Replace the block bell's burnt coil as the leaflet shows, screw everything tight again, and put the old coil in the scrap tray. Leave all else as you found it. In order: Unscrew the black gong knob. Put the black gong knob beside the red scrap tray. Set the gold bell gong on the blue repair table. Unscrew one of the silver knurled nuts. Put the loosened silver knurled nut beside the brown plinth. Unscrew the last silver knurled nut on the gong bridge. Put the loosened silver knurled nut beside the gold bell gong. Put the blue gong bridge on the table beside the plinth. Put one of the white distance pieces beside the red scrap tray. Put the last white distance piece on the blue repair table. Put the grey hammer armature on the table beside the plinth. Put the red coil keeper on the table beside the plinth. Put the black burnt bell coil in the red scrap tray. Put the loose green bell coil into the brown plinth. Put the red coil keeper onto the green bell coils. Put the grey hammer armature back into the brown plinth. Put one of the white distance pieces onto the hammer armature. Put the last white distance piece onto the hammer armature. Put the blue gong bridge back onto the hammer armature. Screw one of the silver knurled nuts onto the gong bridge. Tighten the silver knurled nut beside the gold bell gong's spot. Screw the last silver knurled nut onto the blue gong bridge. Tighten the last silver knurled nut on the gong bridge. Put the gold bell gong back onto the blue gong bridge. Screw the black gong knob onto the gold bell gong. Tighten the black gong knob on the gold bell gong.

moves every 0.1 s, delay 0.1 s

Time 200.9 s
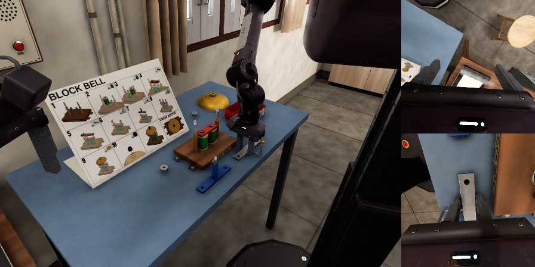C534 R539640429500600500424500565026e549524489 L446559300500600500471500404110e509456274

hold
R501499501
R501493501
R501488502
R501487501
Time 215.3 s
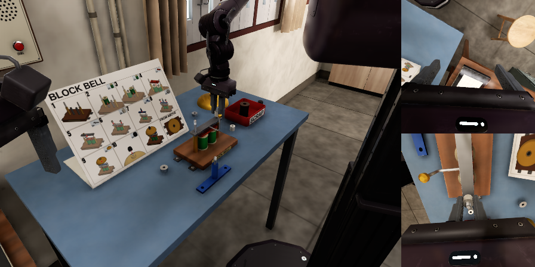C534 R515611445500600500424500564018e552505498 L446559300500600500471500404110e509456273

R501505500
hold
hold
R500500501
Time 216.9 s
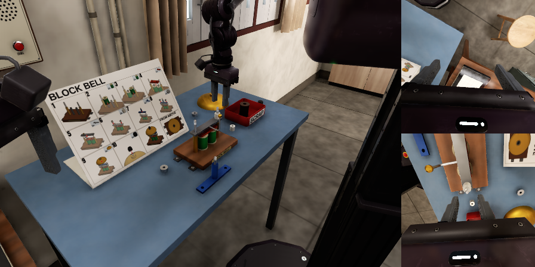C534 R517602449500600500432500573037e558500501 L446559300500600500471500404110e509456273

R524539528499514500500
R525540528500514500500
R523540525500514500500
R518539521500513501500
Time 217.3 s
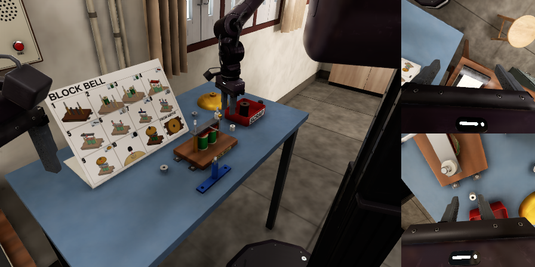C534 R527618460501600500449501586037e569504504 L446559300500600500471500404110e509456273

R511532512500509501500
R504523504500505500500
R501512500
hold
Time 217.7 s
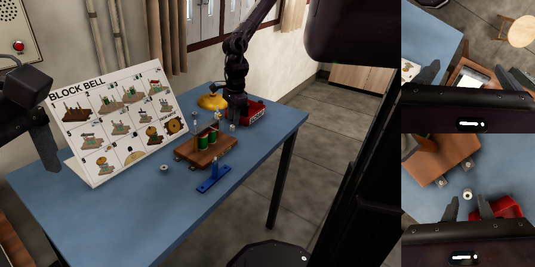C534 R532632467501600500462501592037e571509503 L446559300500600500471500404110e509456274

R501499500
hold
R501501500
R501507500e492502498
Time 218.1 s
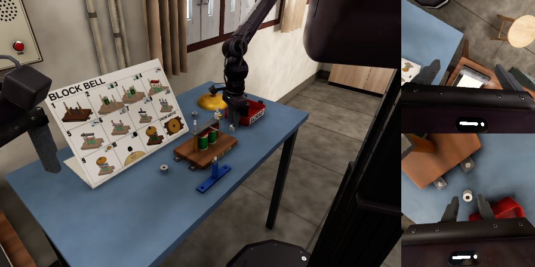C534 R532633466500600500462501592037e571510503 L446559300500600500471500404110e509456274

R501514499
R500513499
R501509499
R501504499
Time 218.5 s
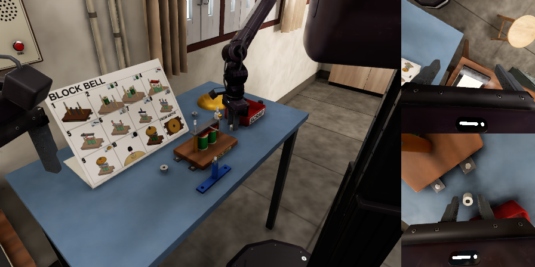C534 R532638466501600500462501592037e568512502 L446559300500600500471500404110e509456274

R502501500
hold
R501500500500500501473
hold
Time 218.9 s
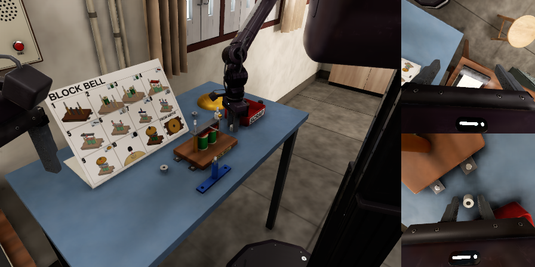C534 R532639466500600500462501592037e568513502 L446559300500600500471500404110e509456273

hold
hold
hold
hold
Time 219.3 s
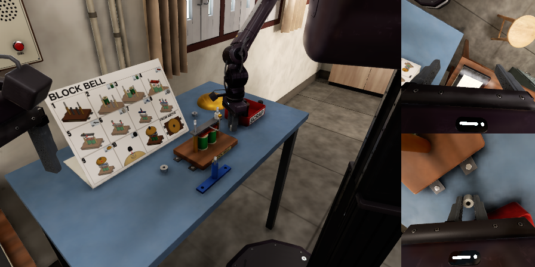C534 R532639466500600500462500592019e568513502 L446559300500600500471500404110e509456274

R501496501
R502491501
R502488500
R502488499
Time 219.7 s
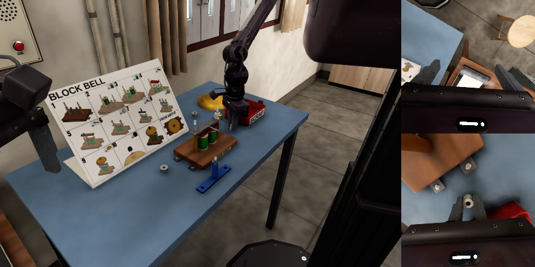C534 R532637466500600500462500592019e569512502 L446559300500600500471500404110e509456274

R501491500
hold
R501499500
hold
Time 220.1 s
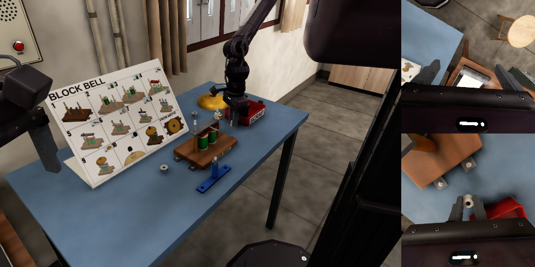C534 R532634466500600500462500592019e570510503 L446559300500600500471500404110e509456274

hold
R500485500500499500500
R499470499500497500500
R496460496500495500500
R493455492501494499500
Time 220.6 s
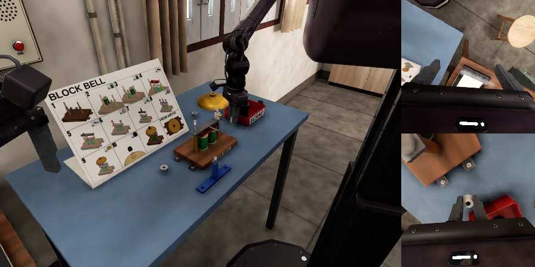C534 R531627466499600499460500592019e573507504 L446559300500600500471500404110e509456274

R487454485501493499500
R482457479500493499500
R477462473500493500500e470491495
R474468469500493500500e461493491
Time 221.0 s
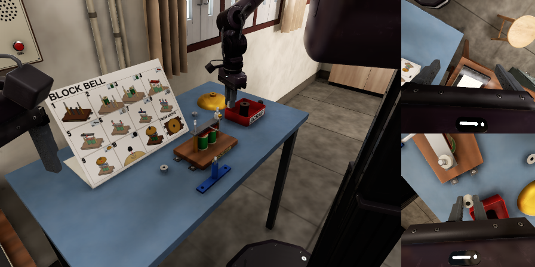C534 R526608460500600500451500587019e572501505 L446559300500600500471500404110e509456274

R473474465500493499500e455495487
R473479463500494499500
R472482462500494500500
R471484462500494501500e453490474
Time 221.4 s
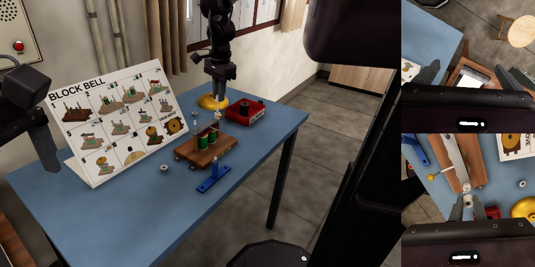C534 R514596445501600500442500582019e554499500 L446559300500600500471500404110e509456274

R471488463500494500500e455486472
R472493466500493500500e462494471
R478507473499493500500e471504473
R485519483499494501500e481512479
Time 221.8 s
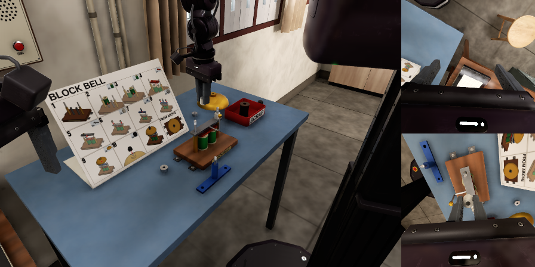C534 R500591428501600500435500576019e535495487 L446559300500600500471500404110e509456273

R493523493e490514487
R498520499500498501500
R501511501
R502503501
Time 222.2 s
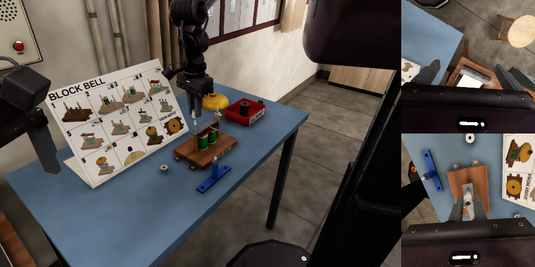C534 R496600423500600500430500571019e529500481 L446559300500600500471500404110e509456273

hold
hold
R501501500
R501503500
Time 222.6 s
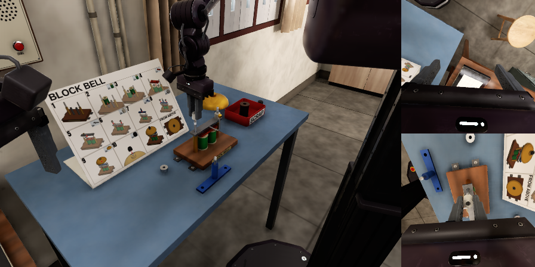C534 R496601423500600500430500571019e529500481 L446559300500600500471500404110e509456273

R502504501
R502505501
R502505501
R502504501
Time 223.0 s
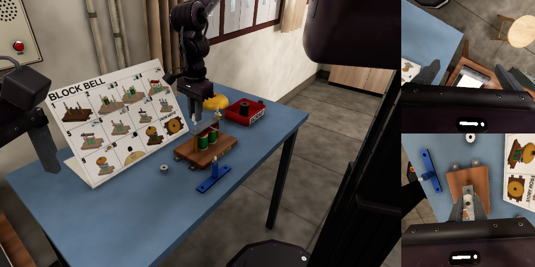C534 R496603423500600500430500571019e529501481 L446559300500600500471500404110e509456273

hold
hold
hold
R501507500
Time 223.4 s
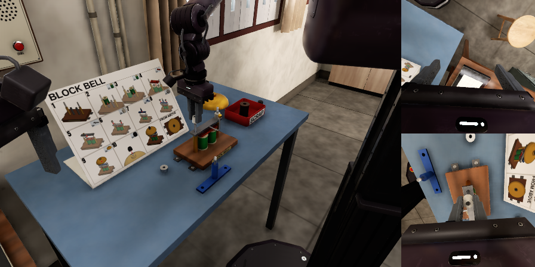C534 R496604423500600500430500571019e529502481 L446559300500600500471500404110e509456273

R501516500
R501519501
R502518502
R502514501
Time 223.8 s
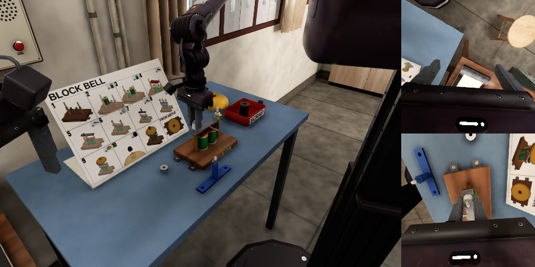C534 R496610424500600500430500571019e529505480 L446559300500600500471500404110e509456273

R502510501500500500515
R502505500
hold
hold
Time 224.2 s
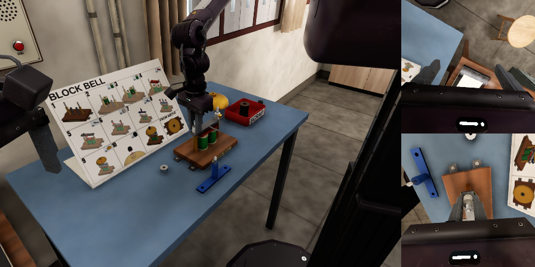C534 R496613424500600500430500571019e529507479 L446559300500600500471500404110e509456273

hold
hold
hold
hold
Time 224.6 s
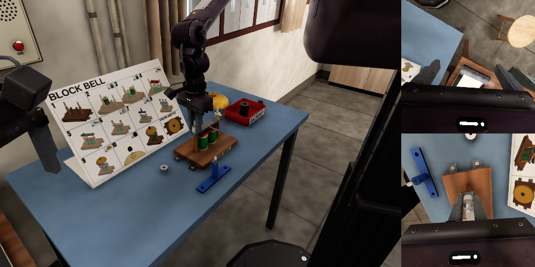C534 R496613424500600500430500571019e529507479 L446559300500600500471500404110e509456274

hold
hold
hold
R502499501
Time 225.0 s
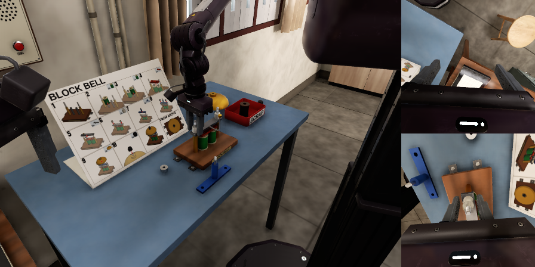C534 R496615423500600500430500571034e529508478 L446559300500600500471500404110e509456273

hold
hold
hold
R501485501
R502471501500501500503
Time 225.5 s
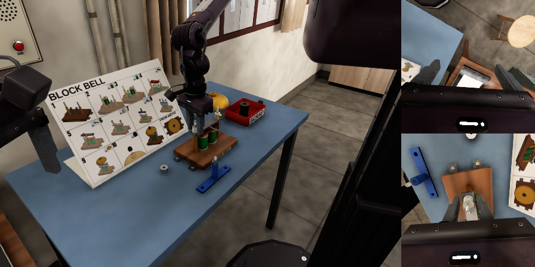C534 R496614424500600500430500571034e529508479 L446559300500600500471500404110e509456273

R501464501
R502465501500504500500
R504472496500516500500
R508482489500529500500
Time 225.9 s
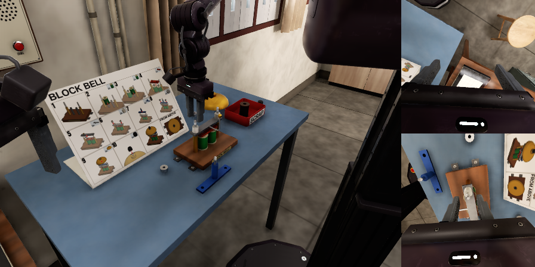C534 R496600424500600500432500573034e530501482 L446559300500600500471500404110e509456273

R514498477500538500500e489501487
R519512467500544500500e484506480
R522519461500548500500
R523522459500550500500e484523469
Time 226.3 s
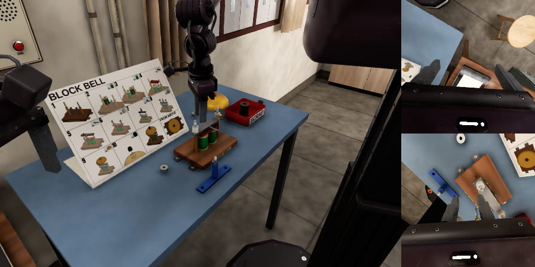C534 R501599414500600500480500598037e526502477 L446559300500600500471500404110e509456273

R522525462500549500500e487523469
R519527468500546500500e494529473
R512526481500534500500e500526483
R505522494500519501500
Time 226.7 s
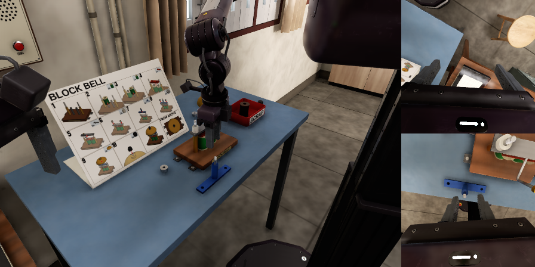C534 R510610397500600500550499586037e522513465 L446559300500600500471500404110e509456273

R501513500500508501500
hold
hold
hold
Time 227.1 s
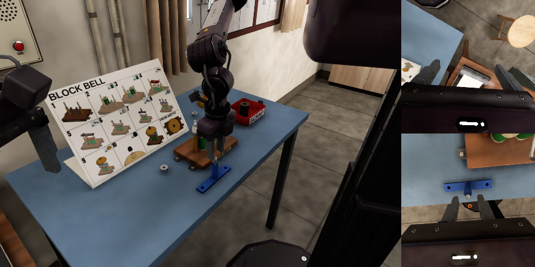C534 R511616396500600500565500576037e522518462 L446559300500600500471500404110e509456274

R501508500
R501518500
R501524500
R501525501499499500500
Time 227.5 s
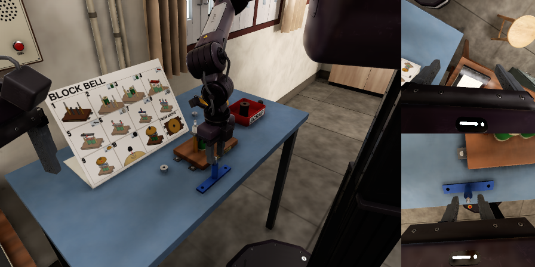C534 R511621395500600501565500576037e523520462 L446559300500600500471500404110e509456273

R502524501
R502522501
R503517500
R502510500
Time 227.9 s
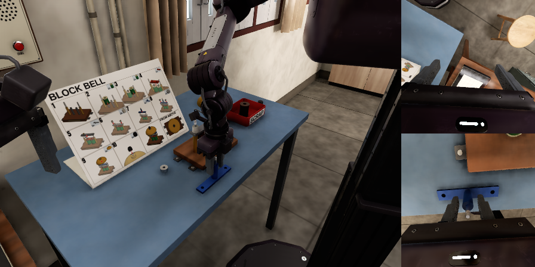C534 R511632396500600500564500577037e525525459 L446559300500600500471500404110e509456274

R501504500
R501501501
hold
R501499501500500500473
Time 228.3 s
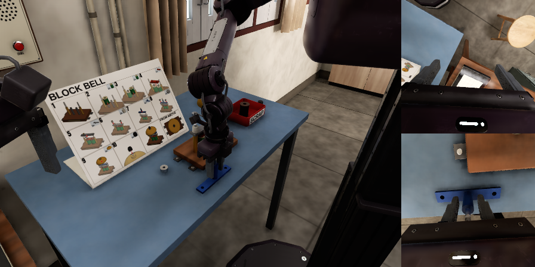C534 R511634395500600500564500577037e525527459 L446559300500600500471500404110e509456273

hold
hold
hold
hold
hold
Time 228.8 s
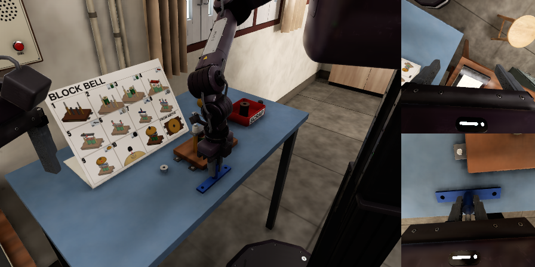C534 R511634395500600500564500577020e525527459 L446559300500600500471500404110e509456273

hold
R501494501
R500488501
R500485500
R501486500
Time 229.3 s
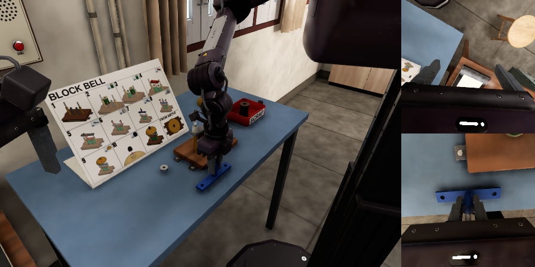C534 R511631396500600500564500577019e525526459 L446559300500600500471500404110e509456274

R502491500
hold
hold
hold
R501484500
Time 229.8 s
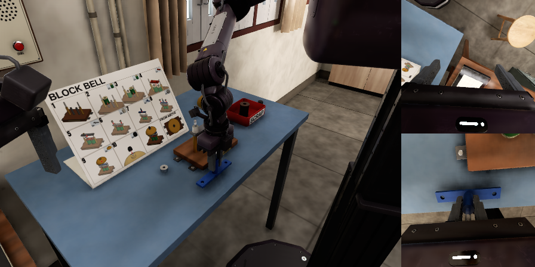C534 R511628396500600500564500577019e524524460 L446559300500600500471500404110e509456273

R501467499e493483504
R500454500
R501448502e490469506
R501444502e486454503
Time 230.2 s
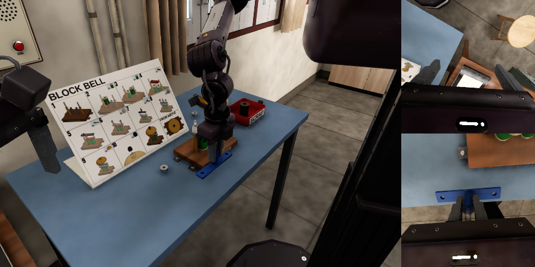C534 R511616395500600500564500577019e522518463 L446559300500600500471500404110e509456273

R500445504e486443500
R500447514e495442508
R499453526e506446520 Le497500503
R497467540e518459531
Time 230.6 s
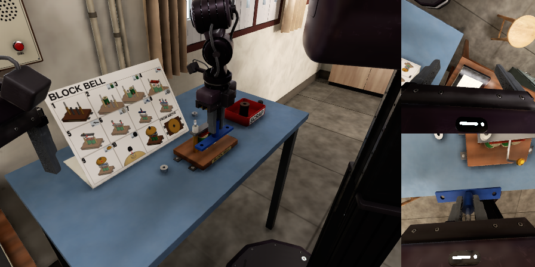C534 R510593398500600500564500577019e518496466 L446559300500600500471500404110e509456273

R496482551
R495495555
R494504554
R494512547
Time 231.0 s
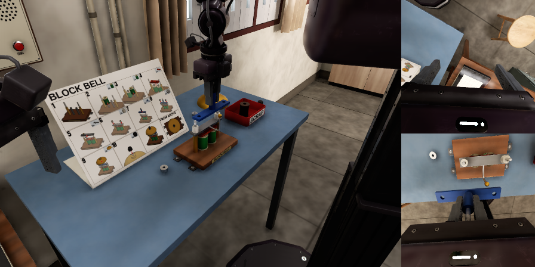C534 R508584418500600500564500577019e529484482 L446559300500600500471500404110e509456274

R495518538
R498521522
R499519508
R501511501
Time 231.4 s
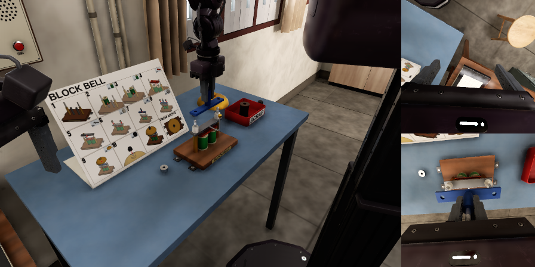C534 R506592434500600500564500577019e538487491 L446559300500600500471500404110e509456273

hold
hold
hold
R501500501
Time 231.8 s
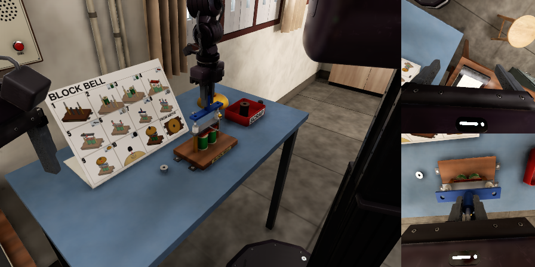C534 R506595435500600500564500577019e538489490 L446559300500600500471500404110e509456273

R500502501
R500503501
R500503501
R501504500
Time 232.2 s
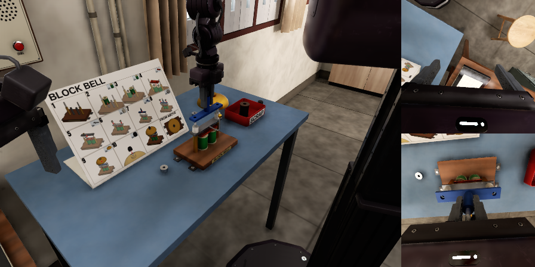C534 R505597435500600500564500577019e537490490 L446559300500600500471500404110e509456273

R502503500
hold
hold
R502499501
hold
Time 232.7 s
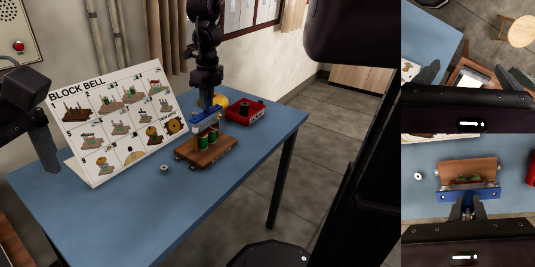C534 R505598435500600500564500577019e537491490 L446559300500600500471500404110e509456273

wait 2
R501504500
R501510501
R501510501
R501508500500500500514
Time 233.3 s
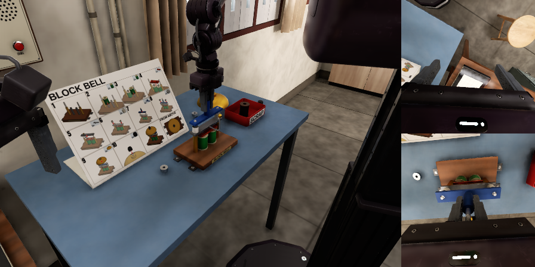C534 R505601435500600500564500577019e537492489 L446559300500600500471500404110e509456273

R502505500
R502501501
hold
hold
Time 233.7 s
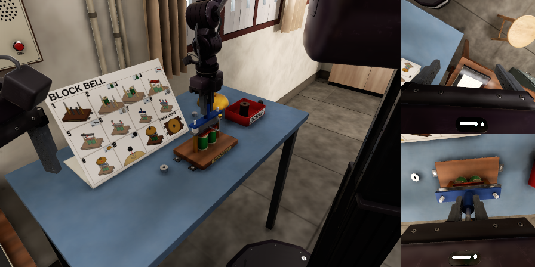C534 R505603435500600500564500577028e536494489 L446559300500600500471500404110e509456273

hold
hold
hold
R501485500
R501471500
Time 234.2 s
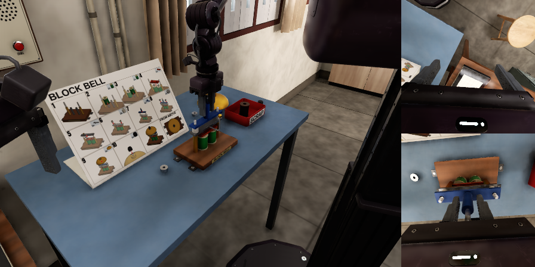C534 R505603435501600500564500577033e536494489 L446559300500600500471500404110e509456274

R502462500
R503461501500500500509
R501467506500498500500
R499478513500496500500
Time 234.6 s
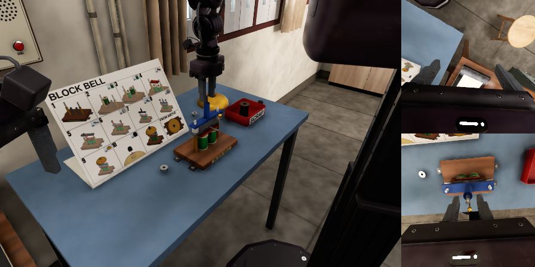C534 R505588435500600500564500577033e539486491 L446559300500600500471500404110e509456273

R496494526500494500500
R494508538500493500500
R493516546500493500500e518502511
R493518549500493500500
